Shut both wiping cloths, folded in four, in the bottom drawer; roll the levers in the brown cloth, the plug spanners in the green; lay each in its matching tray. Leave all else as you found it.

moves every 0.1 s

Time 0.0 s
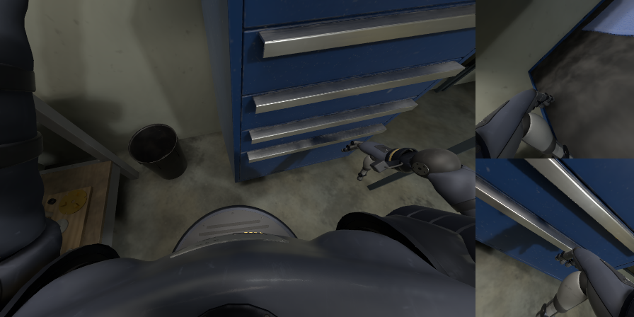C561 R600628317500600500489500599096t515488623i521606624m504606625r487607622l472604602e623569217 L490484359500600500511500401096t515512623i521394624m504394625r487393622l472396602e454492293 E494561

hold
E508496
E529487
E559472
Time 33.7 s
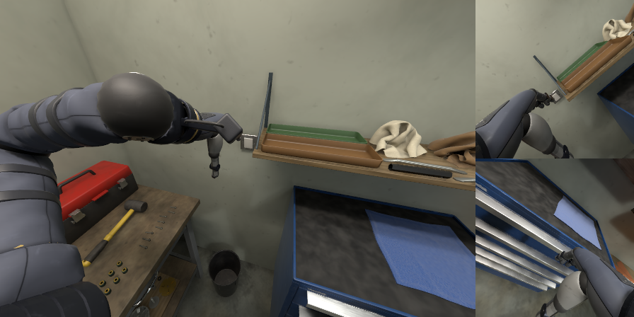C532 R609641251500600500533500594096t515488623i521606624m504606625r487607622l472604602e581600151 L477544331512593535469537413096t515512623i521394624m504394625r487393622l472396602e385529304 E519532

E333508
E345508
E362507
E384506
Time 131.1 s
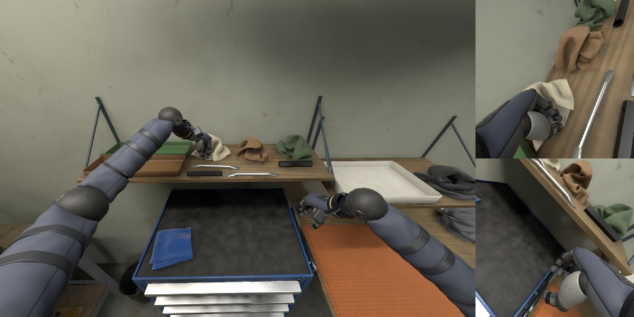C534 R555618333501600500471500596037t515521624i521573626m504573625r487573622l472575609e616598257 L459591391500600501441501419000t515460625i522447626m504445625r487448622l472448610e406571308 E500534

Lt500493499i500507498m500504500r500505500
Lt500492499m500505500r500504500
Lt500496499i499503499m500501500
Lt501491497i499504499m500502499
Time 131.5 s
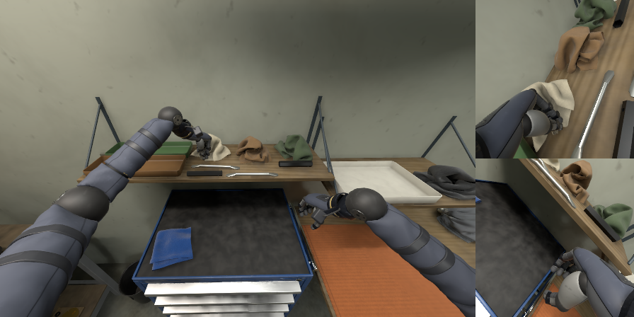C534 R555618333501600500471500596037t515521624i521573626m504573625r487573622l472575609e616598257 L459591391500600501441501419000t515459626i521451625m504445626r487453622l472451610e406570308 E500534

Lt501485495i499507498m500505498
Lt501484495i499508497
hold
hold
R498493500500499500500t500503500i500498500r500497500l500497500 L498503501t502478492i498510496m501507497
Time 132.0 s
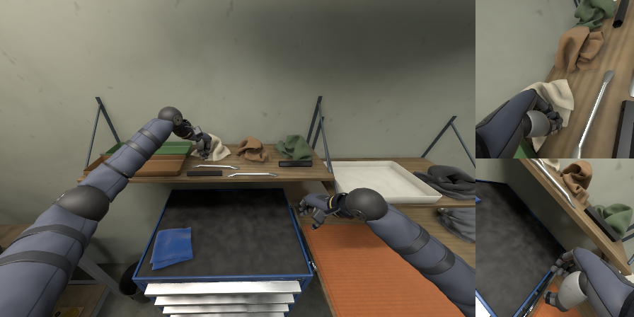C534 R555618333501600500471500596037t515521624i521573626m504573625r487573622l472575609e616598257 L459591391500600501441501419000t514458626i522452625m503445626r487453622l472451610e406570308 E500534

R496486500501499501500t501510498i500494499m500498499 L498502501t503473490i498512495m501509497
R494478500502498501500t500504500i500498500m500499500 L498499501499499500500t503473489
R493473499502497501500t501510498i500495499m500497500 L499496500m501509496
R491468499502497501500t500497501i500501501 L499494500
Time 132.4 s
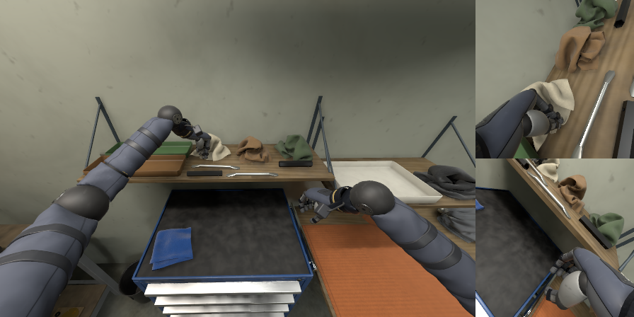C534 R553609332499600503468497595027t515528624i521569625m504571625r487570622l472572609e616596260 L459590391500600500442500419000t514456625i523453625m503445627r487453622l472451610e407570308 E500534

R489465499503497501500i500501500m500499500 L499492500
R487465500503496501500t499494501 L499491500
R486466501503496502500 L500491500
R483467502503496502500 L500491501499500500500
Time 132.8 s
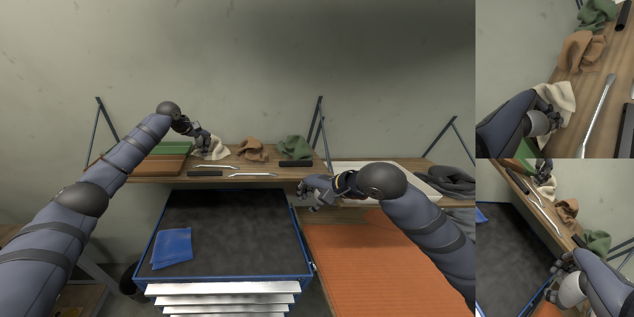C534 R547594333497600507463492593031t515524624i521570625m504570625r487570622l472572609e613593269 L459587391500600500442500419000t514456625i523453625m503445627r487453622l472451610e407568309 E500534

R481468504503496501500 L499492501
R480471509502496501500 L497492500500500500500
R479474513501497501500 L496492499502500499500
R478477517501497501500 L495493498
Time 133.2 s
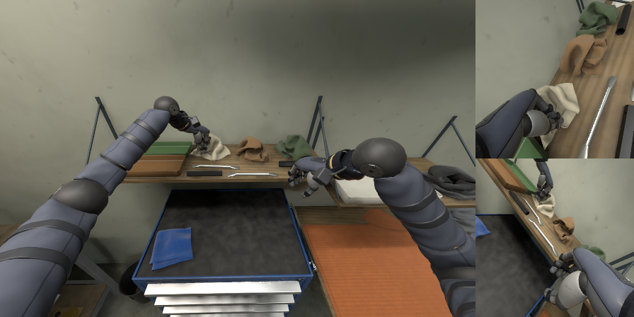C534 R539582336495599510458489590031t515524624i521570625m504570625r487570622l472572609e606589283 L458583391500600500442500419000t514456625i523453625m503445627r487453622l472451610e407566309 E500534

R478479519502497501500 L495494497501500499500
R477481522502497501500 L495494497502500499500
R476484524501497501500 L495494497
R475489526501496501500 L494495496501500499500
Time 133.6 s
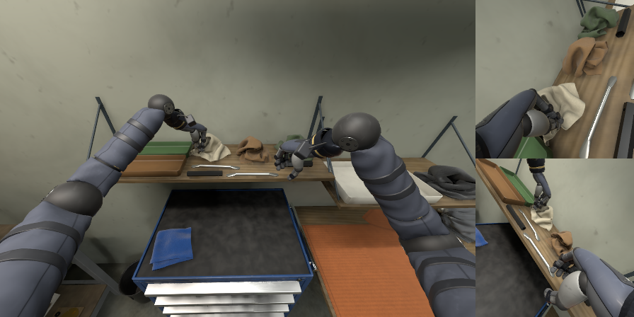C534 R529573346494599511454487588031t515524624i521570625m504570625r487570622l472572609e596584295 L456581390501600503442503419000t514456625i523453625m503445627r487453622l472451610e404566308 E500534

R475494526501496500500 L494495496501500499500
R475497527501495500500 L494496496501500499500
R475498527500494500500 L494496496501500499500
R476499527499494500500 L493497496501500499500
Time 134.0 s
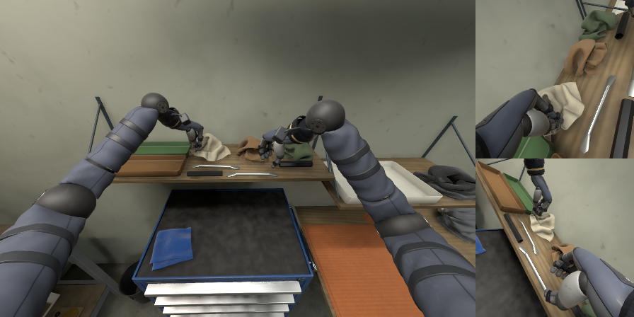C534 R518572358493599511448487584031t515524624i521570625m504570625r487570622l472572609e586581302 L453579388503600504442505419000t514456625i523453625m503445627r487453622l472451610e401567306 E500534

R477498528500494499500 L494498496501500499500
R478499530500495499500 L494498496501500499500
R479499531499495500500 L493498496
R482499529499495500500 L494497496501500499500
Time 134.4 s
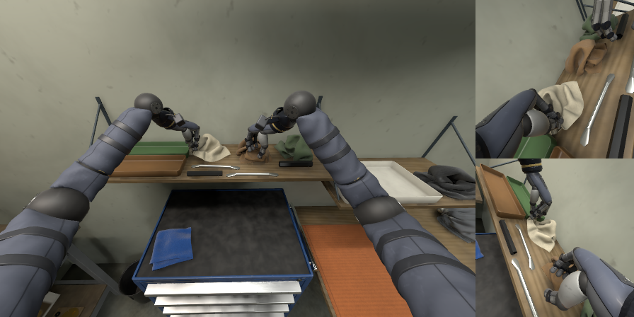C534 R510571369494599508442489580031t515524624i521570625m504570625r487570622l472572609e575576308 L451578387504600506442507419000t514456625i523453625m503445627r487453622l472451610e398568305 E500534

R484499526500496500500 L495498496
R487499520501497500500 L496498496
R491499515501497500500 L497499497501500500500
R496499508
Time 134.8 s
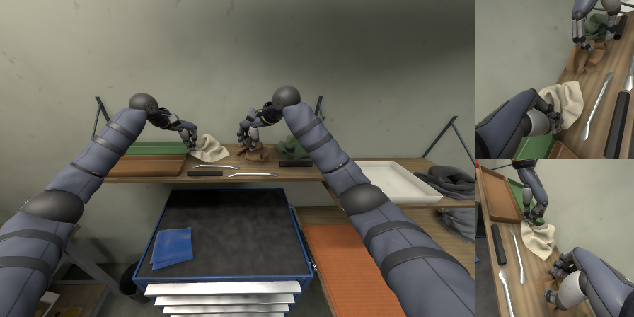C534 R503571380494600507436490576031t515524624i521570625m504570625r487570622l472572609e567571312 L449577386505600507442509419000t514456625i523453625m503445627r487453622l472451610e396568303 E500534

R499500502500500500500
hold
hold
R495500503501498499500
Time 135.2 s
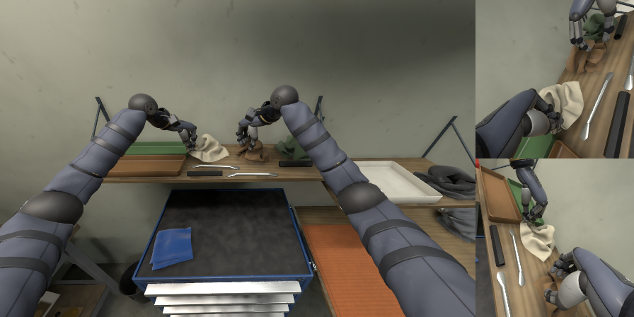C534 R502571380494600507436490576031t515524624i521570625m504570625r487570622l472572609e566571312 L448577386505600507442509419000t514456625i523453625m503445627r487453622l472451610e396569303 E500534

R489501507502497498500
R482502510503495496500
R478504513503494495500
R476508515504493495500
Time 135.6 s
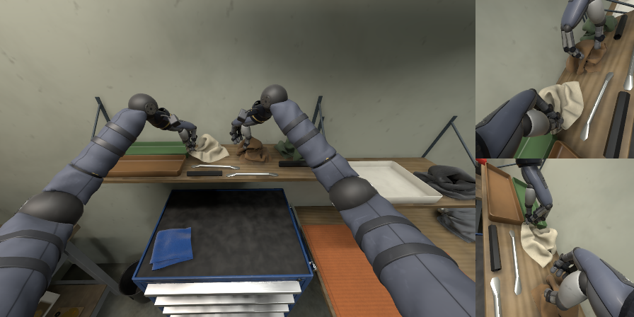C534 R496572385498599510430492571031t515524624i521570625m504570625r487570622l472572609e559567314 L448577386505600507442509419000t514456625i523453625m503445627r487453622l472451610e396569303 E500534

R475510516504492494500
R477513517504491494500
R479514517505491494500
R481516515504493495500
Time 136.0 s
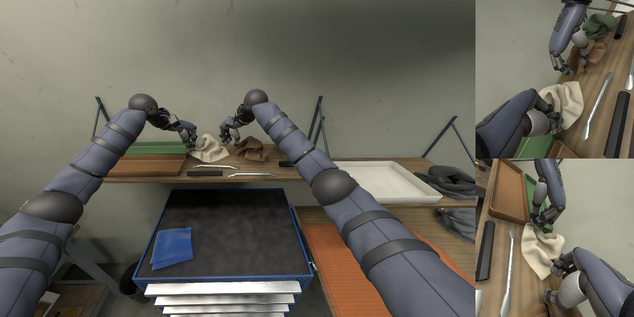C534 R486577392505599516421494561031t515524624i521570625m504570625r487570622l472572609e548563315 L449577386505600507442509419000t514456625i523453625m503445627r487453622l472451610e396569303 E500534

R482517514503495497500e482489500
R485519513e486489500
R489519512e488493498 L500499499
R493517509e491496498
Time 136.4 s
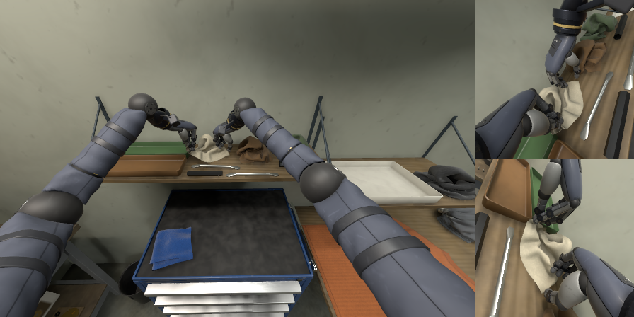C534 R480585398508598518418496558031t515524624i521570625m504570625r487570622l472572609e540559314 L448577385505600507442509419000t514456625i523453625m503445627r487453622l472451610e396569303 E500534

R495513507501500500500e494496498
R498507504
hold
hold
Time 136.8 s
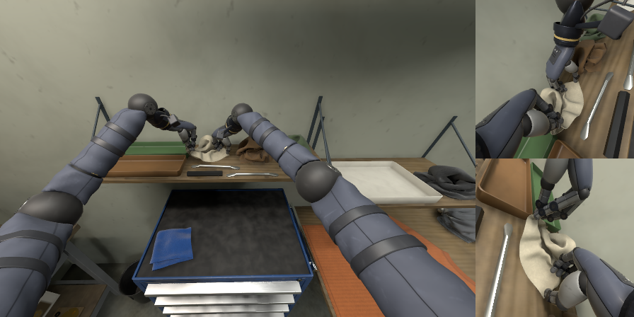C534 R478589400508598519418495558031t515524624i521570625m504570625r487570622l472572609e538558314 L448577385505600507442509419000t514456625i523453625m503445627r487453622l472451610e396569303 E500534

hold
hold
R500502500 L500500500
R500503500
R500503500
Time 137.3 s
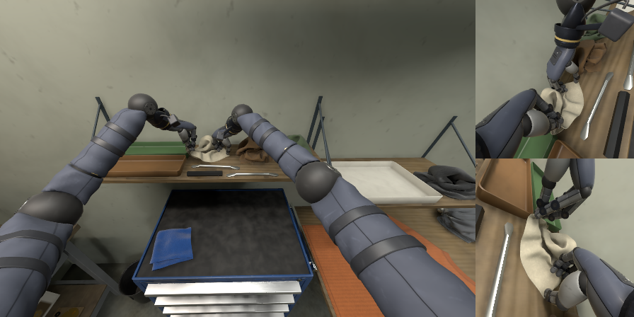C534 R478590400508598519418495558031t515524624i521570625m504570625r487570622l472572609e538558314 L448577385505600507442509419000t514456625i523453625m503445627r487453622l472451610e396569303 E500534

R501502500
R501502500
R501502500
R500503501
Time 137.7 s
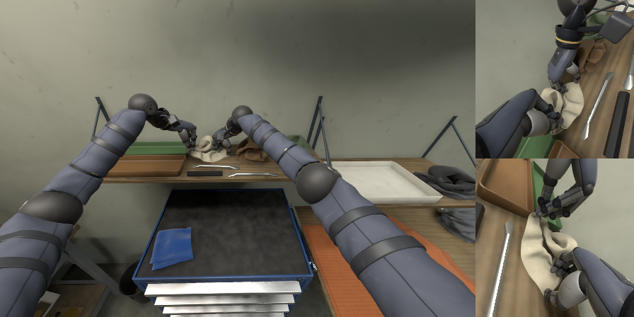C534 R478591400508598519418495558031t515524624i521570625m504570625r487570622l472572609e539559314 L448577385505600507442509419000t514456625i523453625m503445627r487453622l472451610e396569303 E500534

R500503501
R500503500
hold
Rt501500500
hold
R500504501
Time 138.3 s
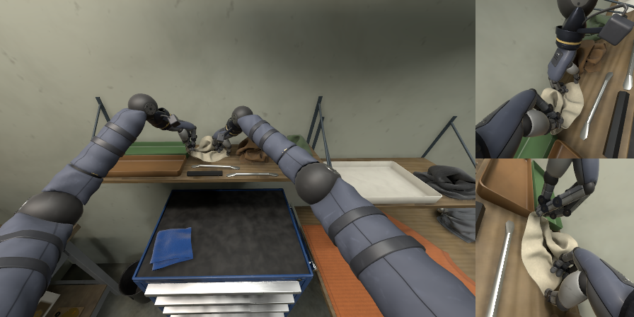C534 R478591401508598519418495558031t514524624i521570625m504570625r487570622l472572609e538559314 L448577386505600507442509419000t514456625i523453625m503445627r487453622l472451610e396569303 E500534

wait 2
Rt502499500
Rt502503500i500496500m500496500r500496500l500496500
Rt501504500r500495500l500495500
Ri500496500m500496500r500495500l500495500
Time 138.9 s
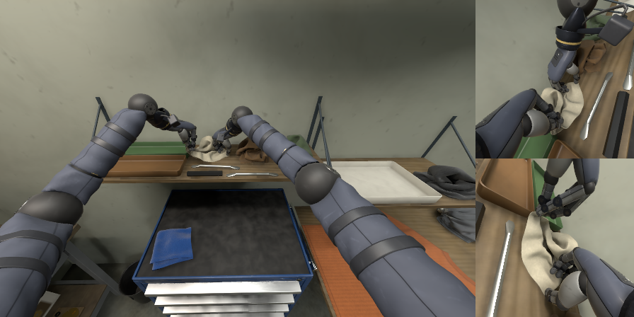C534 R478591401508598519418495558026t514526624i521567625m504567625r487566622l472568609e538559314 L448577386505600508442509419000t514456625i523453625m503445627r487453622l472451610e396569303 E500534

Ri500495500m500496500r500495500l500495500
Rt501503500m500496500r500495500l500495500
Rt501504500i500495500m500496500r500495500l500495500
Ri500495500m500495500r500495500l501495500
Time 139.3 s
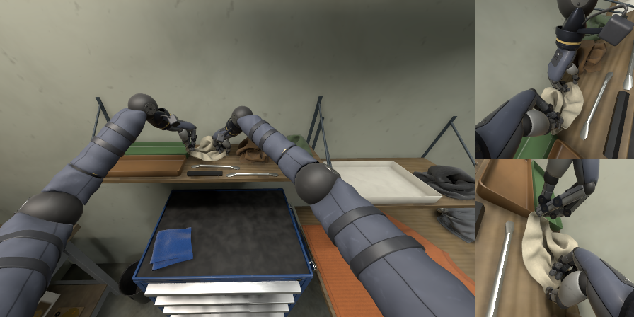C534 R478591401508598519418495558018t514529624i521562626m504562625r487560622l472562609e538559314 L448577386505600507442509419000t514456625i523453625m503445627r487453622l472451610e396569303 E500534

Rt501504500i500495500m500495500r500495500l501495500
Rt501504500i500494500m500495500r500495500l500495500
Rt501504500i500494499m500495500r500495500l500495500
Rt501504500i500493499m500495500r500495500l500495500
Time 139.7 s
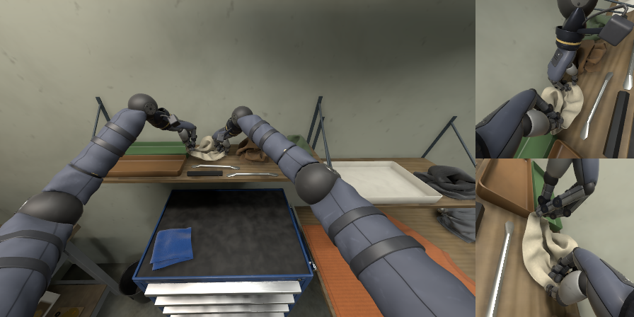C534 R478591401507598520418495557010t515532624i521557626m504556625r487555622l472557609e538559314 L448577386505600507442509419000t514456625i523453625m503445627r487453622l472451610e396569303 E500534

Rt500504500i500494499m500495500r500495500l500495500
Rt500504500i500495500m500495500r500494500l500495500
Rt500505500i500495500m500495500l500495500
R501504501t501506500i500495499m500494500
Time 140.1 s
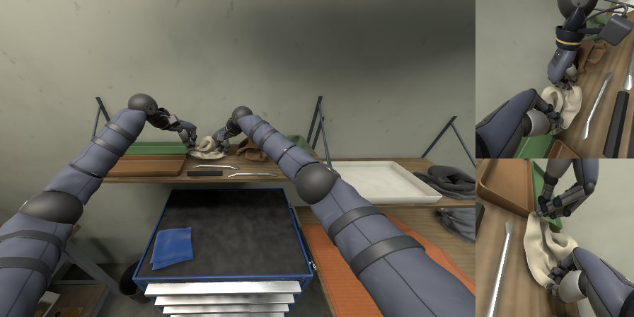C534 R478591401507598520418495557001t514535625i521552626m504551626r487548622l472550609e538559314 L448577386505600508442509419000t514456625i523453625m503445627r487453622l472451610e396569303 E500534

Rt501506500i500494499
Rt501505499i500497499m500497499
Rt501510497i500494498m501496497
Rt502515495i499492497m501494497
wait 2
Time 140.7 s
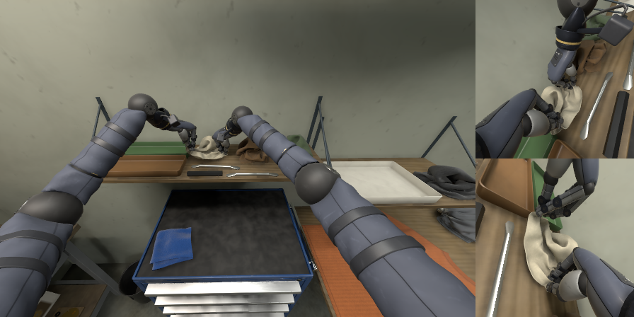C534 R478591401508598520418495557000t514536625i521549625m504551627r487547622l472548609e538559314 L448577386505600508442509419000t514456625i523453625m503445627r487453622l472451610e396569303 E500534

hold
R502498501500501502500t502517495i499492497m500493497 L500496503501500499500
R504492499500502504500t503524491i499488495m501491495 L500491504502500498500
R506483497501502507500t503525490i499487494m501491495e524498503 L500485505504501497500
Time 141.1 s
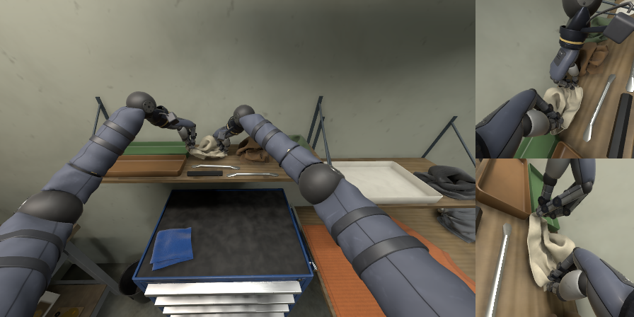C534 R479589400504598520420492559000t515537625i522548625m504548626r487547622l472548609e541559314 L448574386507599509442512419000t514456625i523453625m503445627r487453622l472451610e396568303 E500534

R507477495501502508500t503525490 L500481506506501496500
R507472495502503509500 L500476506507501495500
R506470495502503510500i494490495 L500474505507502495500
R506470496502503510500 L499474505507502495500
